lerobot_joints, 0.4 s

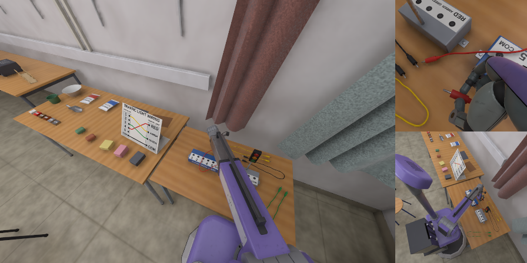R joints -31 75 183 -21 -89 -148, 628 230 78, 60 -31 -74, -80 -28 -53, 0, tips 18 36 104, 19 58 104, 7 33 72, -8 28 67, -17 31 59. Torso joints 709. Base. Head 23 49. Camera 28 203 926, 61 26 -75, 39 -92 0
{"j1.pos": -31.5, "j2.pos": 75.2, "j3.pos": 182.9, "j4.pos": -20.5, "j5.pos": -88.9, "j6.pos": -148.0, "grip.pos": 0, "thumb_x.pos": 18.4, "thumb_y.pos": 35.8, "thumb_z.pos": 104.1, "index_x.pos": 19.2, "index_y.pos": 58.2, "index_z.pos": 103.8, "middle_x.pos": 6.8, "middle_y.pos": 33.0, "middle_z.pos": 72.4, "ring_x.pos": -7.6, "ring_y.pos": 28.4, "ring_z.pos": 66.7, "little_x.pos": -16.5, "little_y.pos": 30.5, "little_z.pos": 59.0, "t1.pos": 709.1, "forward.pos": 0.0, "left.pos": 0.0, "turn_left.pos": 0.0, "pan.pos": 23.0, "tilt.pos": 48.6}

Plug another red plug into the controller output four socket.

{"j1.pos": -34.5, "j2.pos": 75.2, "j3.pos": 131.1, "j4.pos": -23.0, "j5.pos": -78.0, "j6.pos": -131.7, "grip.pos": 0, "thumb_x.pos": 18.1, "thumb_y.pos": 38.2, "thumb_z.pos": 102.6, "index_x.pos": 19.9, "index_y.pos": 53.5, "index_z.pos": 101.5, "middle_x.pos": 6.8, "middle_y.pos": 33.1, "middle_z.pos": 72.4, "ring_x.pos": -7.8, "ring_y.pos": 28.5, "ring_z.pos": 64.9, "little_x.pos": -15.9, "little_y.pos": 30.7, "little_z.pos": 59.8, "t1.pos": 709.1, "forward.pos": 0.0, "left.pos": 0.0, "turn_left.pos": 0.0, "pan.pos": 22.9, "tilt.pos": 48.6}
